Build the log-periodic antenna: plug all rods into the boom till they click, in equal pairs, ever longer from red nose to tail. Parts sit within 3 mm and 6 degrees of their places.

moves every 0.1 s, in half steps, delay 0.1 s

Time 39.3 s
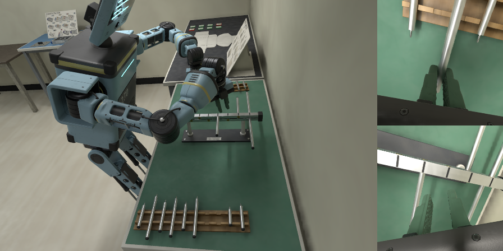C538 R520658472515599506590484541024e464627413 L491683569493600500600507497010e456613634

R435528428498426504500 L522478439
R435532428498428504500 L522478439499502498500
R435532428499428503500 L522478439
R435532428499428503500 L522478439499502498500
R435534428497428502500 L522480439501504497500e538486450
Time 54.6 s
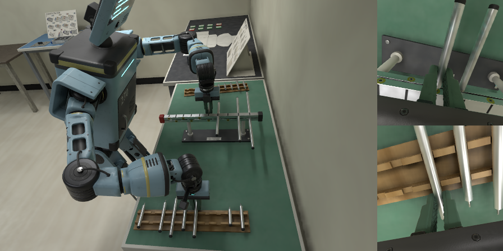C538 R485700381501600500400501509010e411628365 L505674494500600500599500488010e487611569

L499500488
hold
L499500496
hold
hold
L500500500e499492503
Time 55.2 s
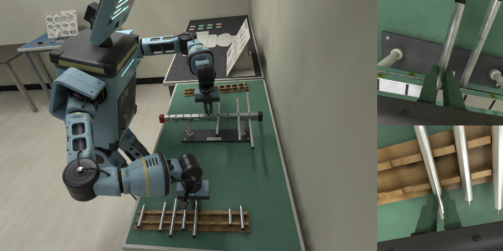C538 R485700381501600500400501509010e411628365 L504674492500600500599500488010e487611567

L501500504
hold
hold
hold
L501500504500500500514
hold
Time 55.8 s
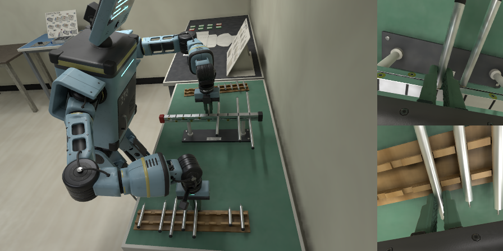C538 R484700381501600500400501509010e411628365 L504674492500600500599500488010e487610567

hold
hold
R500488500 L500490500
R500466500 L500474500
R507444517498506501500 L506460513
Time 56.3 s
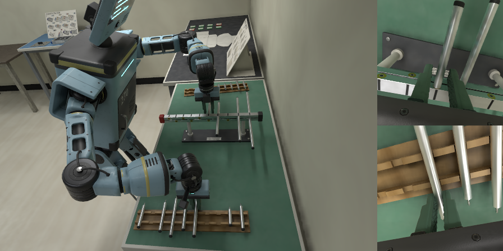C538 R485698381501600500400501509010e411628365 L504673493500600500599500488024e487610567

R517430546499518503500 L516456535
R525432572499536503500 L527466557
R530444584499556503500 L534484571499498498500
R531458585502568503500 L537500576e492494563
R532464582502572503500 L538506578501498497500
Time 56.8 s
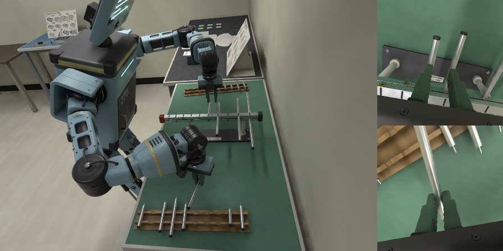C538 R491681397499600500409499542010e418627367 L511665506501600499599499489024e487606578

R529468579501574502500e558502528 L537510576501498497500
R529470582501574502500 L538514578
R529470582501574502500 L538516578501498497500
R532470582503574501500 L538514578501496497500
R532474582503574501500 L537518576501496497500e483504546
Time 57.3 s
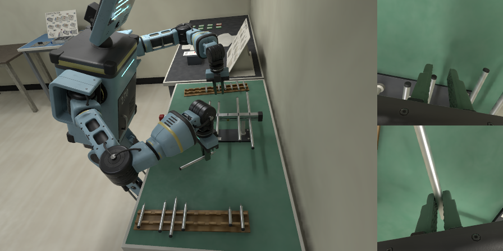C538 R499672420499600502458498591010e435628376 L521668528503600500600497491024e483607594

R531476581503574501500 L536520575e483502543
R532476582503574501500 L537520576501498497500
R530478584503574501500e552490552 L537522576501496497500
R533478584502574499500e549474551 L539518575
R533480584502574499500e548482557 L537522576501498497500
